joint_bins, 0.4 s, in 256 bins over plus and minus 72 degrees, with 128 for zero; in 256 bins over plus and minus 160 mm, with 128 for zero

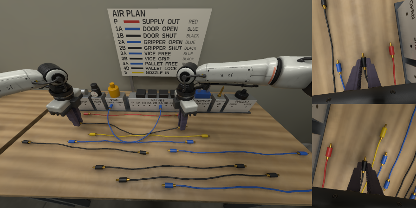R joints 104 25 -110 91 -74 83 -37, 463 -125 44, -9 -7 -99, -98 -14 10, 14. L joints 102 58 -107 93 -92 88 -58, 488 389 44, 1 17 -99, 100 -5 0, 14. Torso joints 327. Base. Head 0 41. Camera 154 0 454, 75 0 -66, 0 -100 0

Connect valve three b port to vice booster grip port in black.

132 122 135 120 127 135 95 0 133 119 135 133 131 133 105 0 128 128 128 128 128 128
